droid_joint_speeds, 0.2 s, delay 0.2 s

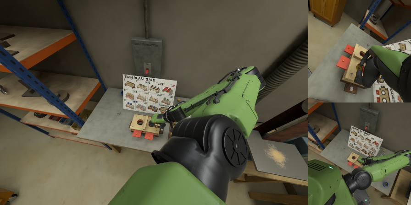R joints -57 82 130 -27 64, 286 -296 130, 0 0 -100, 93 37 0, 7, tips 18 31 106, 18 62 108, 7 44 64, -10 42 58. Torso joints 878. Base. Head -49 52. Camera 99 -57 767, 41 -47 -78, -75 -66 0

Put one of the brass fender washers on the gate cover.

[0.00, -0.03, -0.02, 0.03, -0.02, 1.00, 0.000, 0.000, 0.000, 0.000, 0.000, 0.000, 0.000, 0.000, 0.000, 0.000, 0.000, 0.000, -0.098, 0.000, 0.000, 0.00, 0.00, 0.00]
